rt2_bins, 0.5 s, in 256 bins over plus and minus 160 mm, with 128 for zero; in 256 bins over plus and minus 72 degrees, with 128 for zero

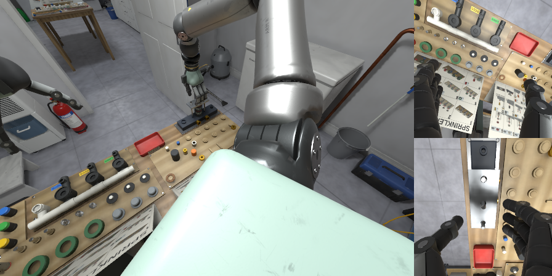R 484 -559 157, -1 -2 -100, -97 25 0, 62, tips 0 -41 145, 23 39 147, 0 39 147, -23 39 147. L 557 -68 363, 0 0 -100, 0 -100 0, 126, tips 0 76 145, 23 -74 147, 0 -74 147, -23 -74 147. Camera 96 -67 622, 33 -52 -79, -84 -54 0

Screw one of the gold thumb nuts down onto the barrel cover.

0 128 128 138 130 127 131 128 128 128 128 128 128 128 128 128 128 128 128 128 128 128 128 128 128 128 0 128 128 128 128 128 128 128 128 128 128 128 128
